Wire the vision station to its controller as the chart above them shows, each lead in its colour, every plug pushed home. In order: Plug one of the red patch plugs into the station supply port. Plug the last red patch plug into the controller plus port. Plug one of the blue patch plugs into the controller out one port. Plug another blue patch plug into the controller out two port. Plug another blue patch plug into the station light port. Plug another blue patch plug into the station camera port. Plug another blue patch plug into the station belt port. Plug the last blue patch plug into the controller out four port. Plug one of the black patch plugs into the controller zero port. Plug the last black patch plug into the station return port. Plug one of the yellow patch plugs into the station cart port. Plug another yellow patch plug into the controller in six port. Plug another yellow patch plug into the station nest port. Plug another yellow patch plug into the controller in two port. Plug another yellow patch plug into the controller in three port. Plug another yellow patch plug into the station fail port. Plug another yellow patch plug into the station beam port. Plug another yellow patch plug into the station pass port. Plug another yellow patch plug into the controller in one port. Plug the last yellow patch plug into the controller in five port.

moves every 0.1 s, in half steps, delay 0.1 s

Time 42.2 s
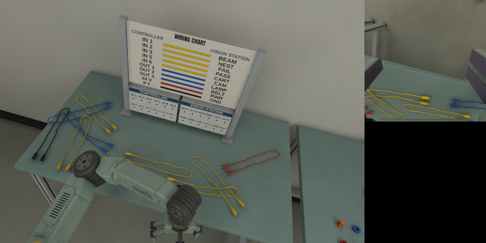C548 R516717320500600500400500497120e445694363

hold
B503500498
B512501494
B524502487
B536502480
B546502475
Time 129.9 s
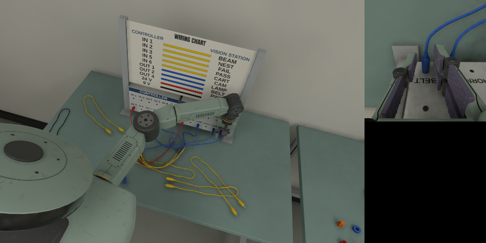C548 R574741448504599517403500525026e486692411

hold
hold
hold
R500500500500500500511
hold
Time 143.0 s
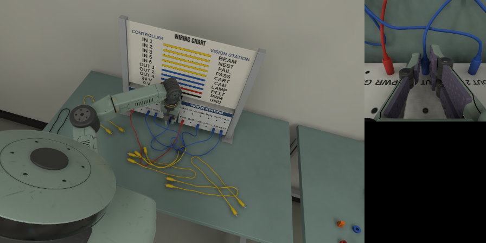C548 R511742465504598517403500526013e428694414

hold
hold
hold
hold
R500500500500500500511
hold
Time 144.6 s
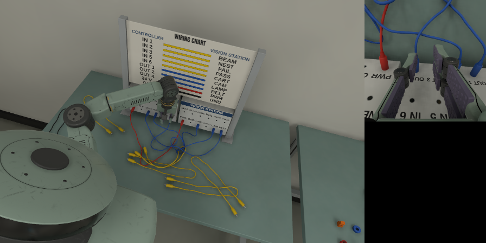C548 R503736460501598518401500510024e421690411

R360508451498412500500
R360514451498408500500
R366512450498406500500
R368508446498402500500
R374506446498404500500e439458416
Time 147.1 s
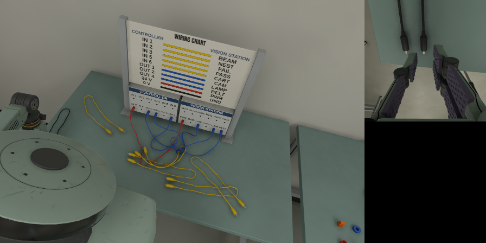C548 R374743411498598483599499487024e369681331

R499546522
R501546518502498500500
R500538510
R498526504
R500514500
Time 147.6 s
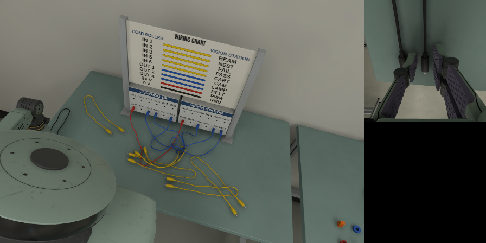C548 R374754415498599483599500488024e368686335

hold
hold
R500502500500500500476
hold
hold
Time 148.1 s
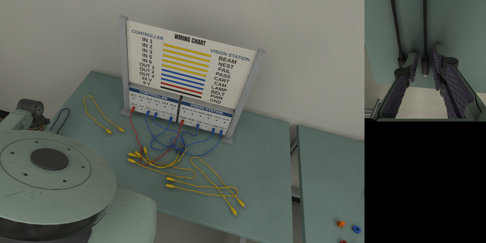C548 R374754415499599484599499488021e368687335

hold
hold
hold
R500496500
R500474500
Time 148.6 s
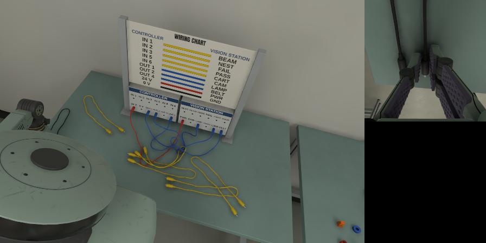C548 R374755415499599484599499488012e368687335

R500446500
R500430498
R498432496
R498458498
R500484500
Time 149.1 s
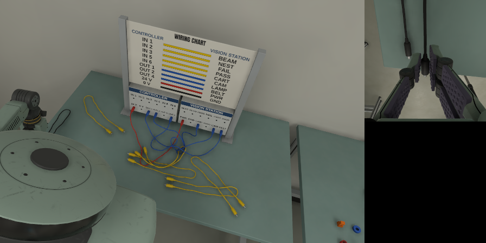C548 R374740415498599484599500488012e369681334

hold
hold
R512472506500518500500
R528440515500540500500
R543410521500564500500
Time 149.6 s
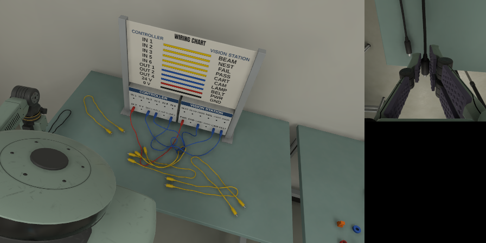C548 R375736416497599484598500479012e370679335

R553400524500578500500
R567406530500586500500
R581424537498588500500e510494552
R595452541498590500500e508508562
R601478543498590500500
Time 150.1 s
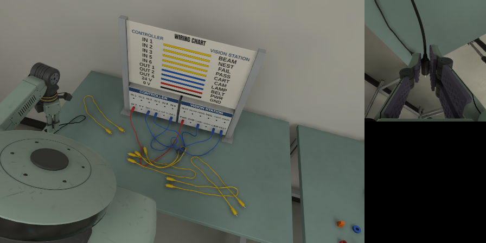C548 R393713423487599490558500419012e374672343

R603500541500590500500
R607512542500592500500
R605518541500592498500
R601522541500590498500
R599528541500590498500e518518559
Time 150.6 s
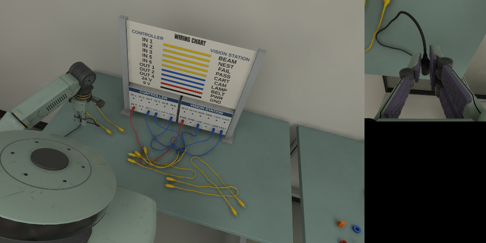C548 R420714434483599503479499402012e377675360

R599532541500590498500e522514557
R601538541502592498500
R599542539502590498500
R599552543502592500500
R595558545500588500500
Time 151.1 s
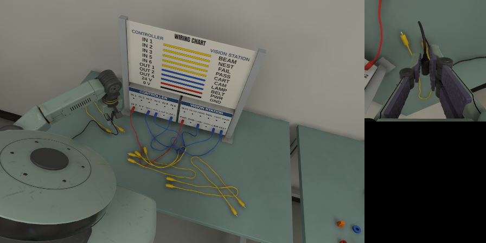C548 R447724444491599514414499450012e384682377

R592562551500584498500
R586558559500578498500
R566552568502566498500
R542544573502554500500
R520530563502532500500
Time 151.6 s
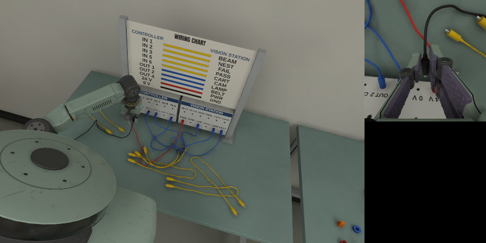C548 R468738459502599516401500517012e395693394

R511516544
R505506530
R503502522
R502500514
R502500510
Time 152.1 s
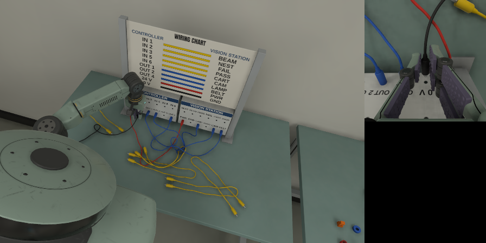C548 R471742469504599516404499526012e401696400

hold
hold
hold
hold
hold
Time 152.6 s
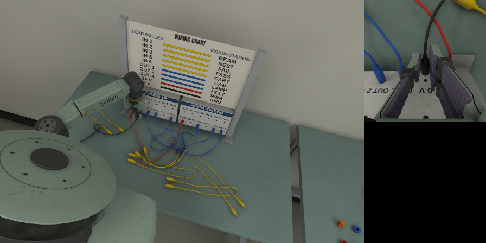C548 R471742470504599517403499526012e402696400

R498500498
hold
hold
hold
R504498508
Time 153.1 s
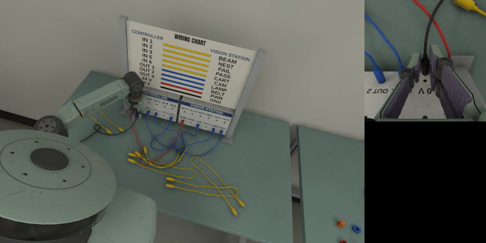C548 R471742470504599517403499526012e401696400

R507498516
R507498520
R505500518
R505500516
R505500516502500498500
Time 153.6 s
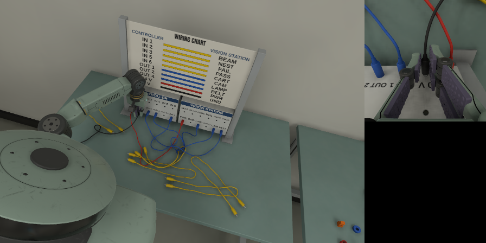C548 R472741473504599516403499526012e404696402

R505502516
R505502516
hold
R504500508502500500514
R504502506
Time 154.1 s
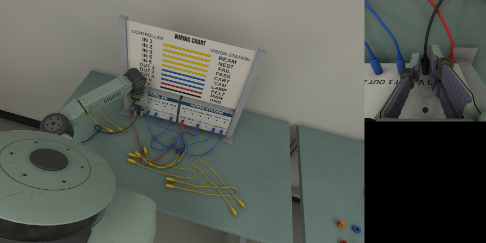C548 R472742475504599515403500526012e406696403

R502502500
R502502498500500500494
hold
R500500498
hold
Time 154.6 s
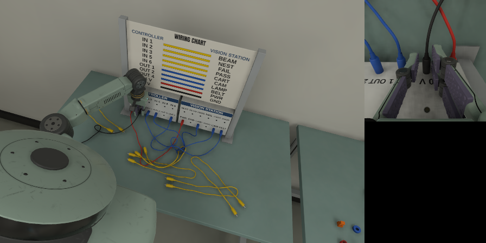C548 R473742475504598517403500525016e406696403

hold
hold
R500500498500502500511
hold
hold
hold
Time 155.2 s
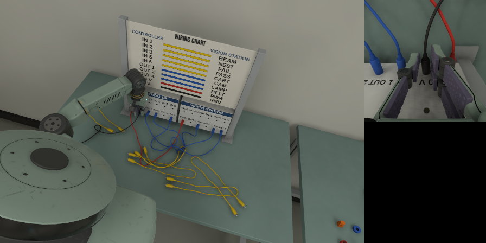C548 R472742475504598517403499526020e405696403

R498488498500498500500
R494468492
R469462477500484500500
R427476456498460500500
R394494440498438500500
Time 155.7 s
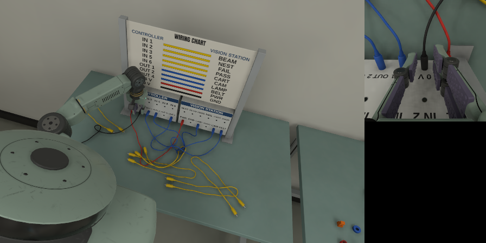C548 R470737473503598517402499522025e403693401

R384504434500428500500
R382506432500422500500e427498420
R380504432498416500500e435496418
R380504432498414500500e443496418
R376508432498412500500
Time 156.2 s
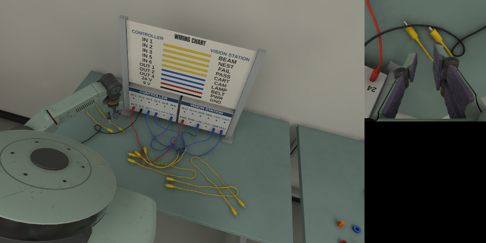C548 R441737456493598516409500458025e384691381

R376512430498412500500
R376514428498410500500
R382514428498412500500e469476407
R382514426498414500500e477464405
R384512428498420502500e483474411
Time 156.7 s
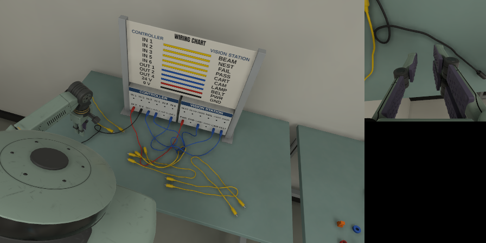C548 R409740438484599506467500405025e372689357

R388510432500424502500
R402508441500434500500
R418506449498446500500
R433506456498458500500
R449506466500470502500
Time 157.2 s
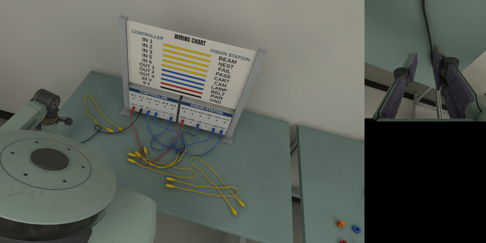C548 R381742422484599495531500405025e368686337

R467504477500482502500
hold
hold
hold
hold
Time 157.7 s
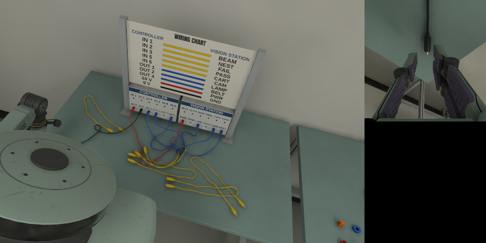C548 R374743416485599492545500411025e368686332

R508516502
R518532505
R520544507500502498500
R516546507
R510538504
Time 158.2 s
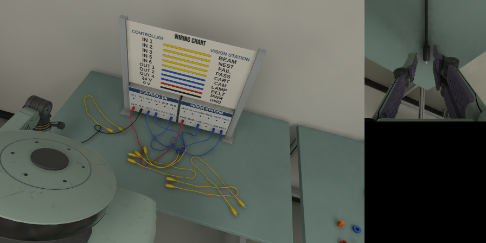C548 R377749417485599492544499410025e367689333

R506526502
hold
R500504500
R500502500500500500475
hold
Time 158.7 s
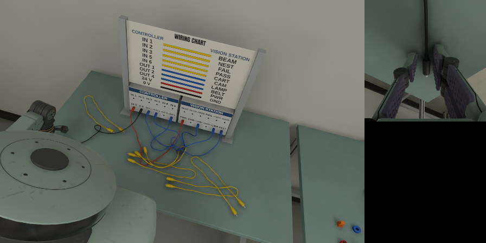C548 R378754418485599492544499410025e367691334

hold
hold
hold
hold
R500494500
